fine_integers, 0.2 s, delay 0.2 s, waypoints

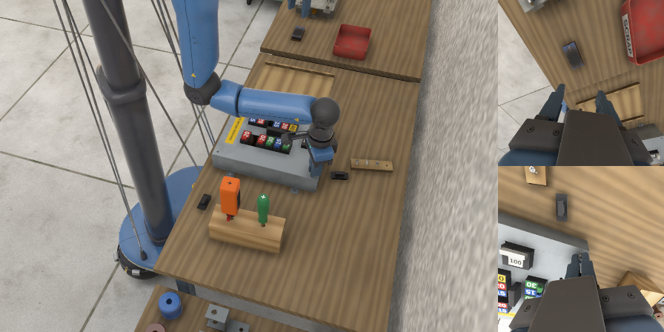R 306 -410 87, 0 0 -100, -18 -98 0, 8. L 554 217 166, 0 0 -100, 29 -96 0, 60. Base. Camera -172 -1092 1102, 24 58 -78, 93 -38 0
30641,-40960,8715,-31285,2821,-50,771,55363,21655,16635,31075,4600,7,6014,0,0,0

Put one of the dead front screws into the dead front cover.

30750,-41221,8715,-31283,2901,-59,0,55371,21745,16694,31042,4608,126,6014,16,15,0
